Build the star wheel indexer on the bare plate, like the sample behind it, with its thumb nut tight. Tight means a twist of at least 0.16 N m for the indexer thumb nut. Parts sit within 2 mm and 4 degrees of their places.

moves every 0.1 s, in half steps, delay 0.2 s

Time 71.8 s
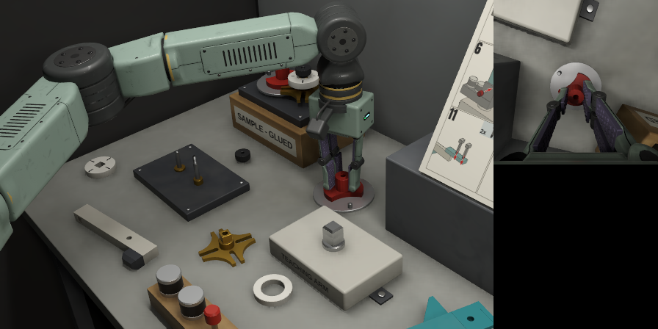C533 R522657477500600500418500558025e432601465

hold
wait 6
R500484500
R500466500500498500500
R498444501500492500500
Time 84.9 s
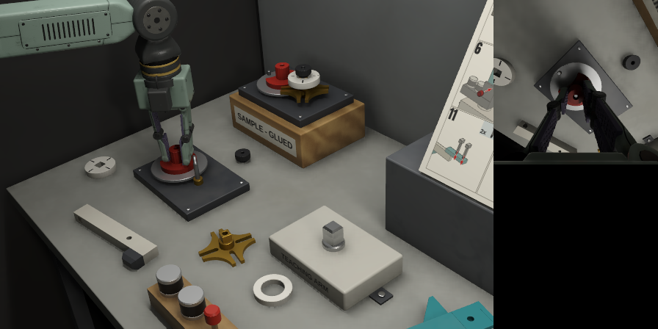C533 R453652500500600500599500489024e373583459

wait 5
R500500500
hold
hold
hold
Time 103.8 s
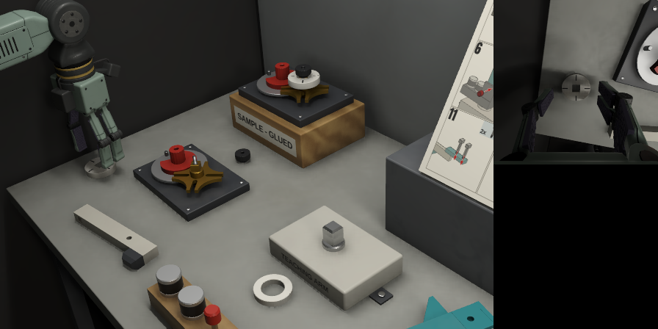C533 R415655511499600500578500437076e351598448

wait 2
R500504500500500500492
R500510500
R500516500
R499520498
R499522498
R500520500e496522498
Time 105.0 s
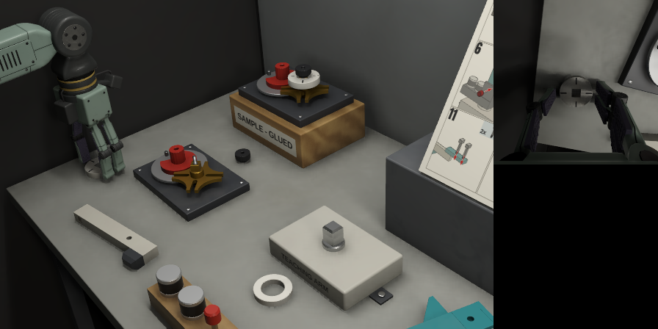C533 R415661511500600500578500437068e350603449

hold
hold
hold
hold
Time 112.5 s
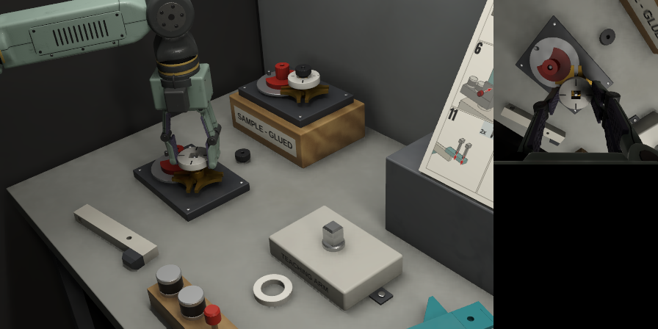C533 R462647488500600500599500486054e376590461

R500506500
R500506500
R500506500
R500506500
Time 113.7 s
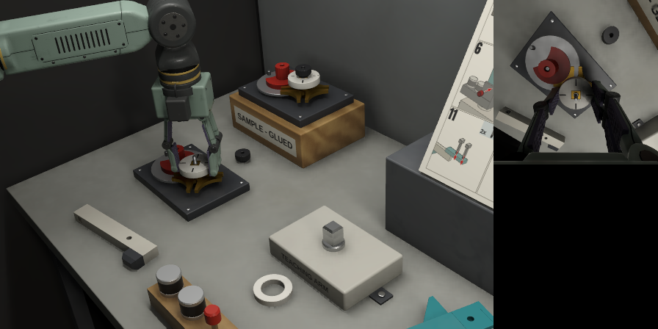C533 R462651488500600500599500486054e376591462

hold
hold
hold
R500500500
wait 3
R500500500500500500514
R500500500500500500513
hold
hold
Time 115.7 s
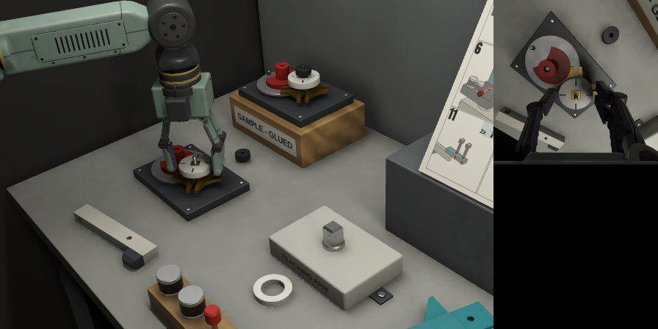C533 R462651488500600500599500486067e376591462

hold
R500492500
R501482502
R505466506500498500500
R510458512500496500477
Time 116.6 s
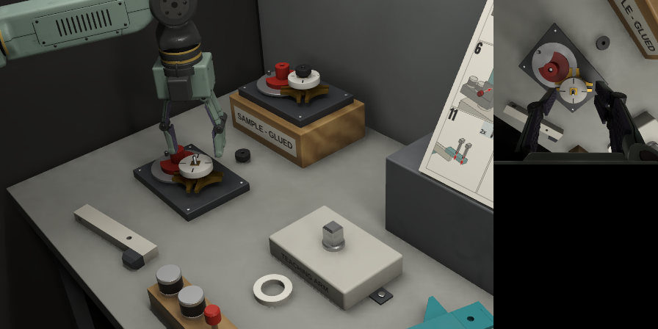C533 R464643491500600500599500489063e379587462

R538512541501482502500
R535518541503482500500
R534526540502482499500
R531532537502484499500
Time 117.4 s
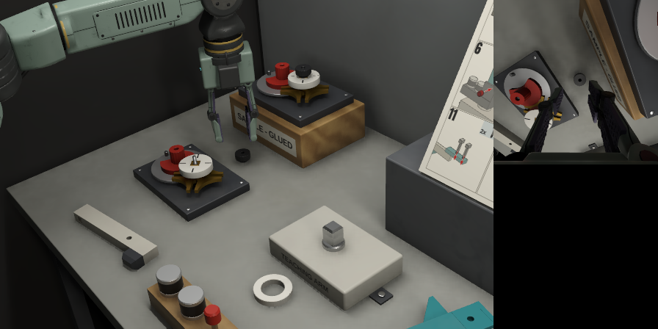C533 R479649507500600500599500514044e398591467

R500518503
hold
R500500500
hold
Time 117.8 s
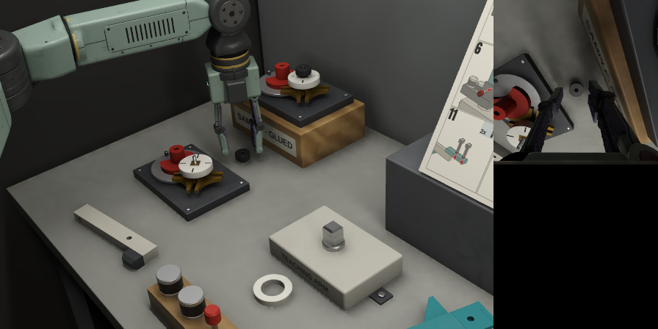C533 R480656509500600499598500517044e400595467

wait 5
R500508500500500500496
R503516500
R503522500
R500520500
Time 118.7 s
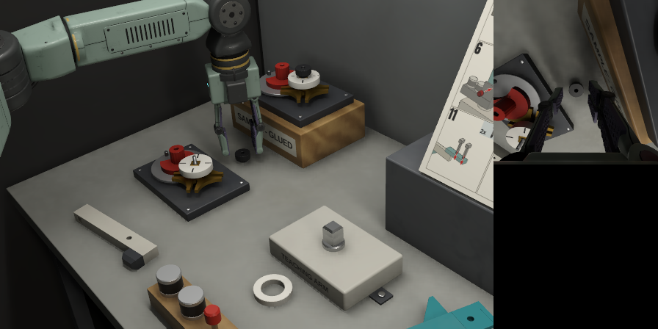C533 R480657509500600500598500517044e400595468

R499514498
hold
hold
hold
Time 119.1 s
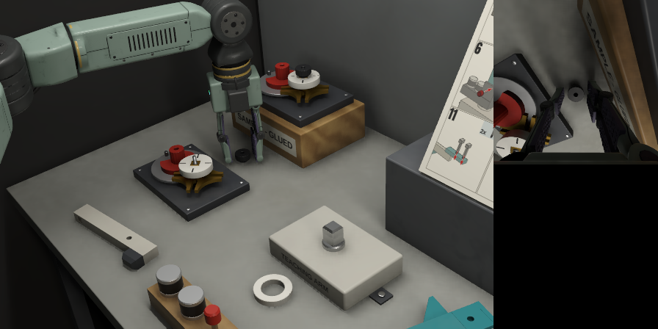C533 R480661509500600499598500517040e400597468

R498500501500500500481
hold
R500500500
hold
hold
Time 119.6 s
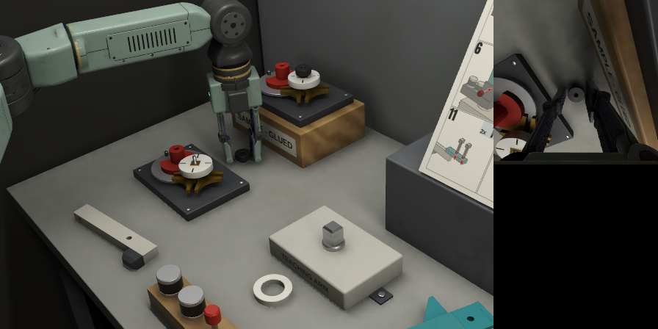C533 R480661509500600500598500517030e400597468

hold
R500500500500500500492
hold
hold
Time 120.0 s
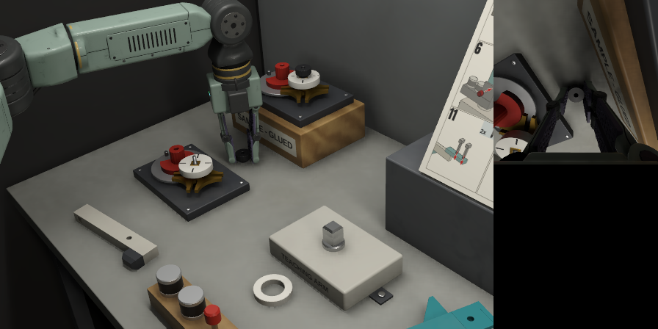C533 R480661509500600500598500517026e400597468

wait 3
R501486502
R501470502
R497450497500498500500
R495440491500494500500
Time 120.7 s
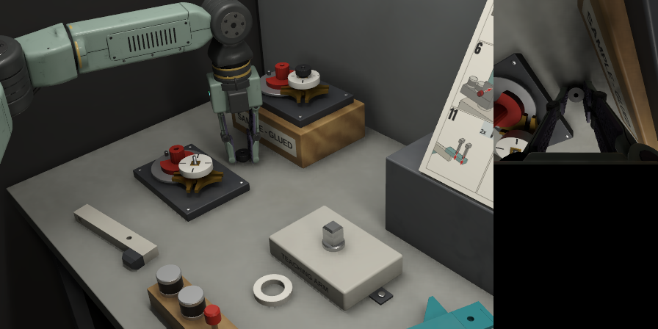C533 R481660509500600499598500517026e400596468

R487436482500490500500
R477442473500484500500
R469452463500480500500
R462460459498476501500
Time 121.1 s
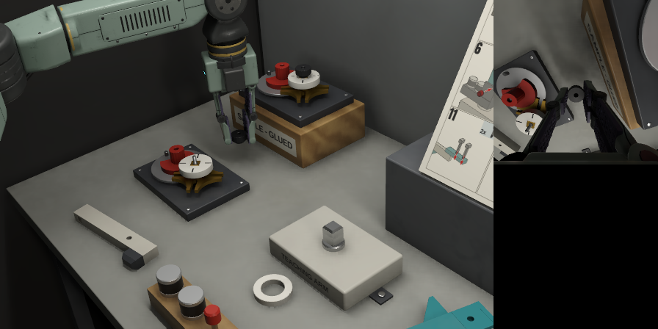C533 R479649507500600500598500521026e399590467

R460470453498476501500e451480486
R457478450498476501500e447486484
R457490450498478501500
R457502450498480501500
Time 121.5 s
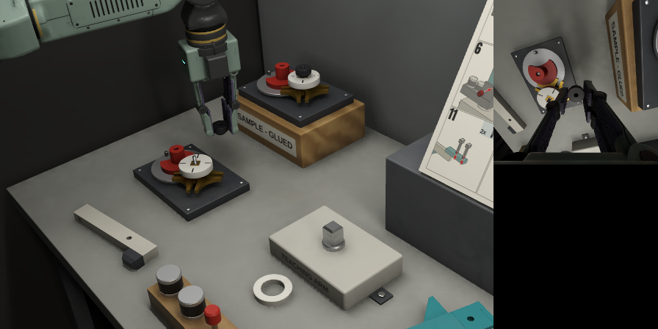C533 R472640499500600500593500536026e389584464

R466512460499486498500
R476518475499492498500
R488514489
R496506495498500501500
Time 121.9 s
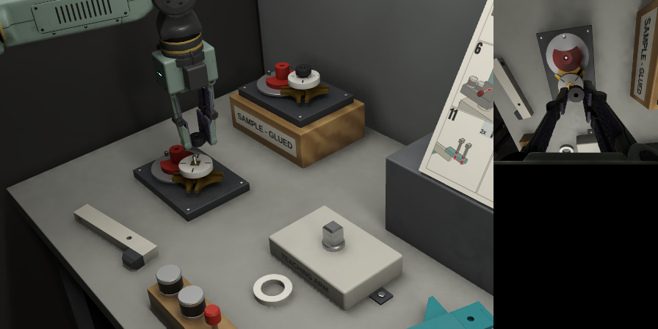C533 R464640489500600501587499549026e378583460

hold
hold
hold
hold
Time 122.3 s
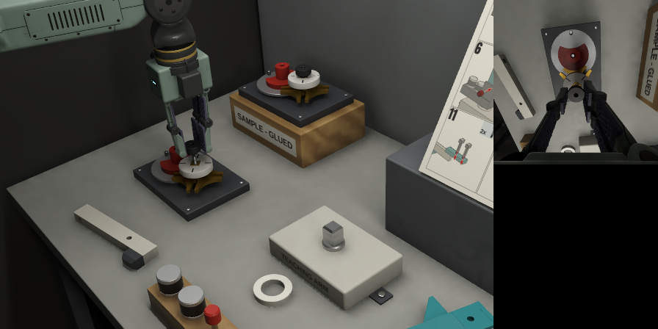C533 R462641488500600500587500550026e376583460

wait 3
R501502502
R503506503
R501508504
R500508503
R500504500
hold
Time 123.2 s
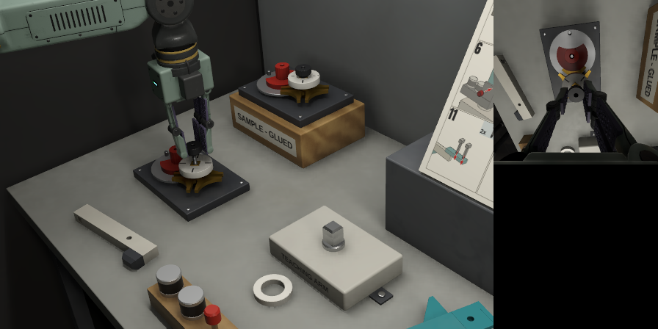C533 R462642488500600500587500550026e376584460

hold
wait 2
R500502500
R500504500
R500506500
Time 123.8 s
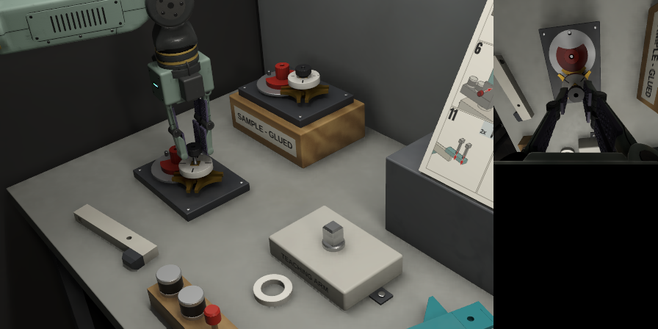C533 R462643488500600500587500550026e376584460

R500506500
hold
hold
hold
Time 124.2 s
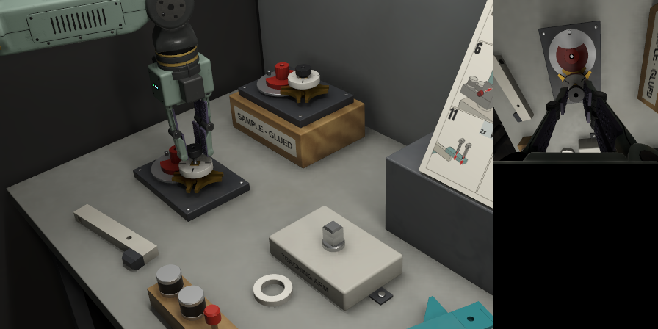C533 R462643488500600500587500550026e376584460

R500502500
R501504502
hold
R501504502
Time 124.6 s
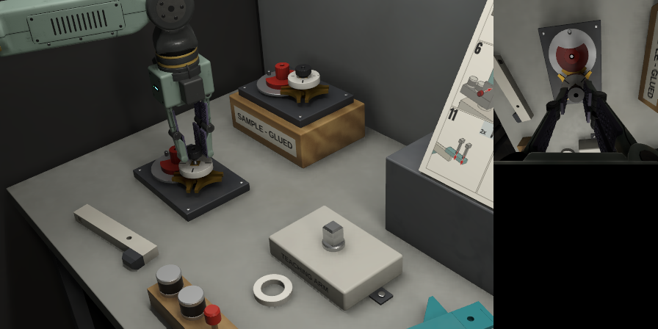C533 R462644488500600500587500550026e376584460

hold
hold
hold
R500502500500508500500
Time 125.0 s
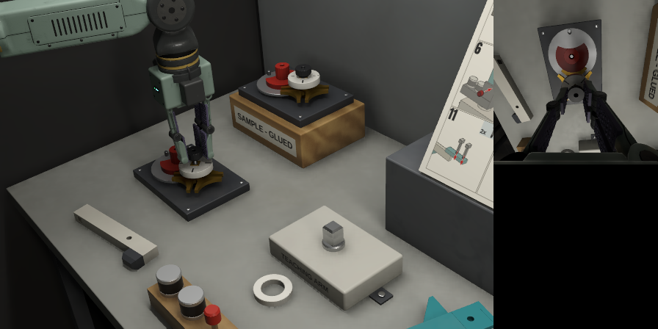C533 R462645488500600500587500550026e376585460

R500502500500524500500
R500504500502550499500
R500502500502576499500
R500502500500590500500
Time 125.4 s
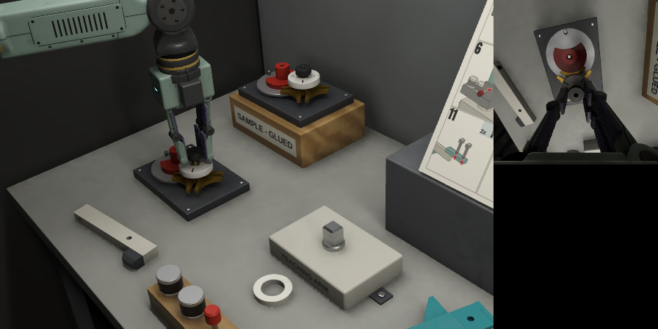C533 R462645488500600500592500539026e376585460

R500504500500594500500
R500504500500596500500
R501504502500598500500
R501504502500598500500
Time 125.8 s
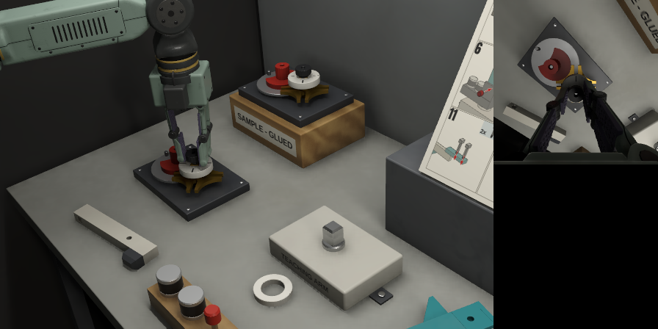C533 R462646488500600500597500477026e376589461

R502504499500596500500
R502504499500596500500
R502504499500594500500
R502504499500596500500
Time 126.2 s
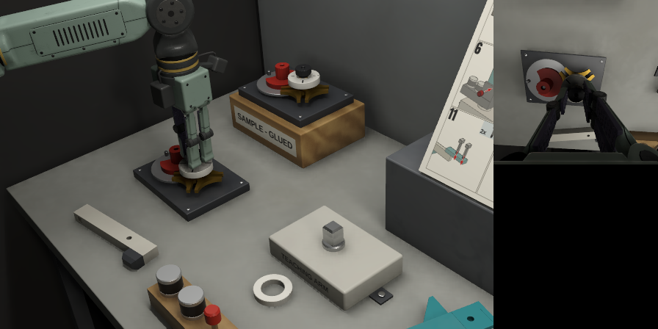C533 R462646488500600500559500419026e376592462

R502504499500598500500
R502504499500598500500
R502504499500598500500
R502504499500598500500
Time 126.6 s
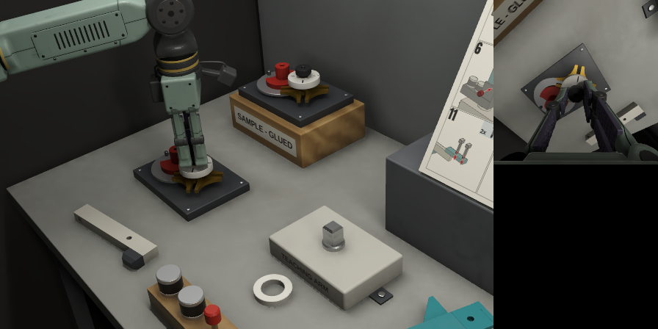C533 R462646488500600500494500400026e376594462

R502504499500598500500
R502504499500596500500
R500504500500598500500
R500504500500596500500
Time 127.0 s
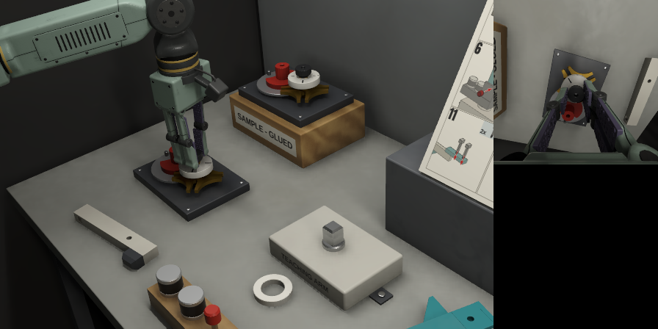C533 R462646488500600500431500427026e376596463

R500504500500598500500
R500504500500596500500
R500504500500596500500
R500504500500596500500
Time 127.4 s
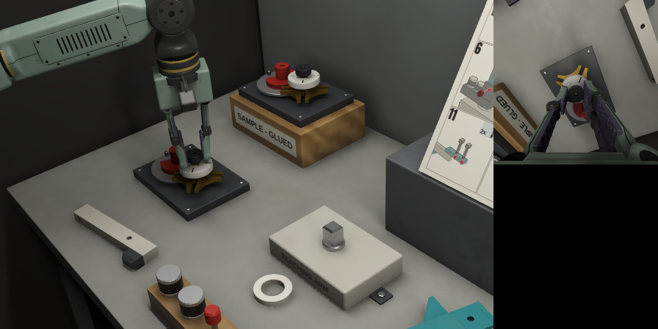C533 R462646488500600500401500488026e377598463

R500504500500582500500
R500504500500568500500
R500504500500540500500
R500504500500516500500
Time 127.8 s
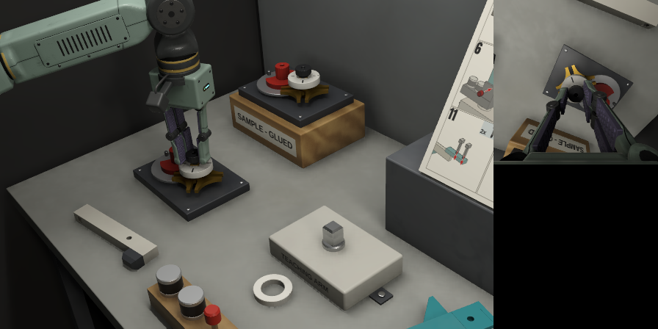C533 R462646488500600500413500549026e377600463

hold
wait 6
R500504500500500500490
hold
hold
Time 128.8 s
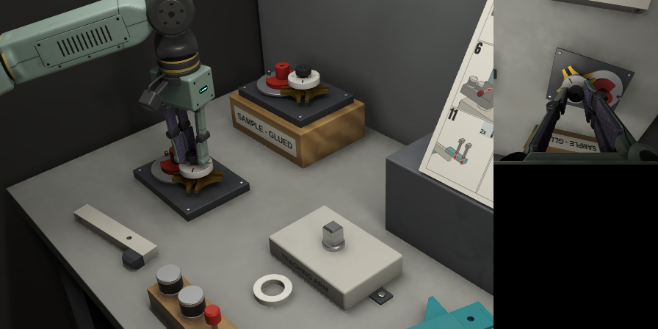C533 R462646488500600500420500560026e377600463

hold
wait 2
R500500500500500500515
hold
hold
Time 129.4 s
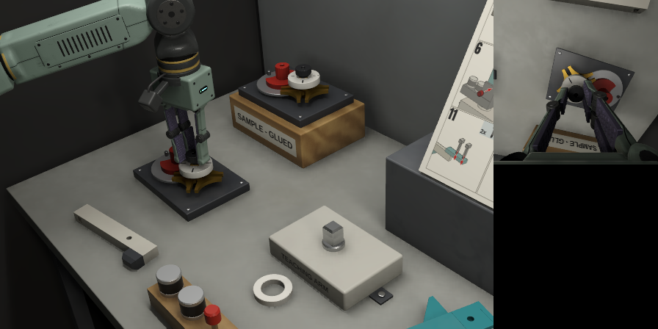C533 R462646488500600500420500560026e377600463

hold
hold
hold
hold
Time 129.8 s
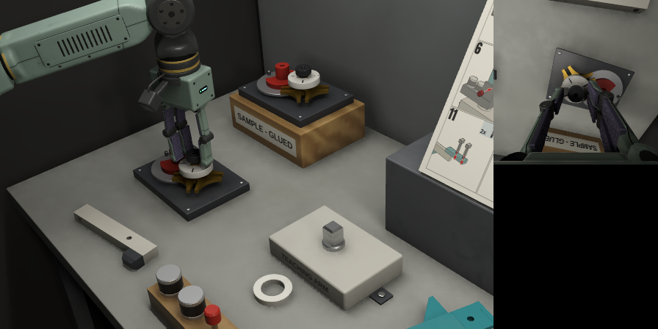C533 R462646488500600500420499560041e377600463

R500500500500484500500
R500500500500440500500
R500500500500398500500
R500500500500380500500
R500500500500378500500
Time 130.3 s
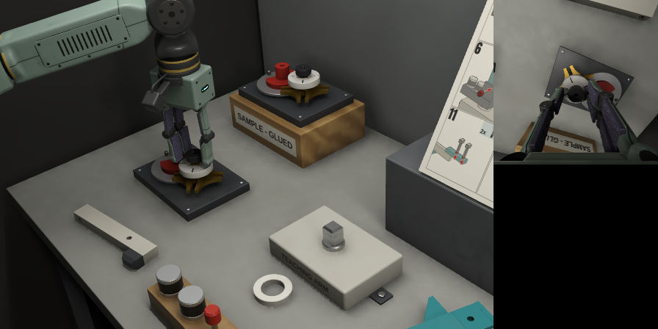C533 R462646488500600500411500545041e377599463

R500500500500374500500
R500500500500376500500
R500500500500378500500
R500500500500376500500
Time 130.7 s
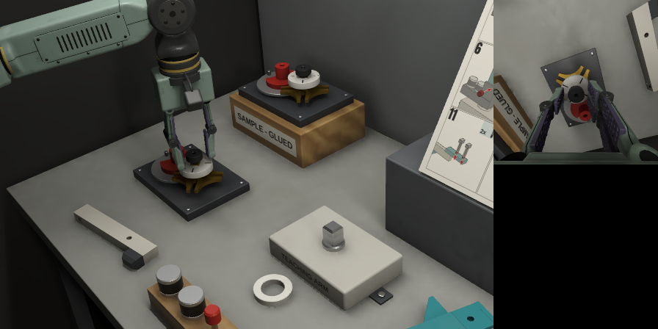C533 R462646488499600500409499459041e377596463

R500500500500376500500
R498500501500376500500
R500500500500376500500
R500498500502374499500
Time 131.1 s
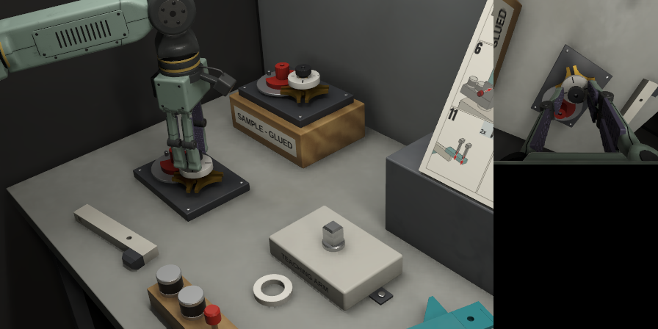C533 R462646488499600499475499403041e377593462

R499498498500374500500
R499500498500388500500
R500500500500436500500
R500500500500478500500
